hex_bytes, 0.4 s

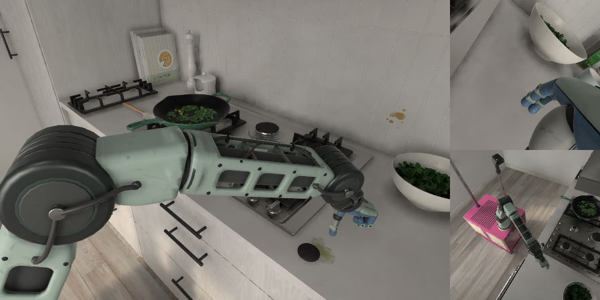R 282 486 462, 0 100 0, 90 0 43, 68, tips 13 -1 104, 20 80 105, 5 80 105, -9 34 56, -18 33 51. Camera 540, 0 52 85, 100 0 0

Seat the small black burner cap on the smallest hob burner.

8356A681380080080027A800800800800800800800800800800800800800800800
